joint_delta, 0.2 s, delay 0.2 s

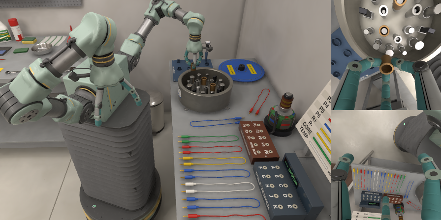R joints 166 51 -117 98 -112 162 66, 290 -318 1233, 0 0 -100, 0 100 0, 142, tips 0 -82 147, 71 41 147, -71 41 147. L joints -16 123 25 113 -90 101 -69, 372 388 1021, -1 1 -100, 33 -94 -1, 24, tips 0 21 145, 16 -9 144, -17 -10 144. Torso joints 255. Base. Camera 667 -841 1707, -28 73 -63, 94 34 -2

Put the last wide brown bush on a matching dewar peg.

R503499497498500502497500i500500500 L363596613467563418578485t500485494i483511490m519510489 T499 B500500500
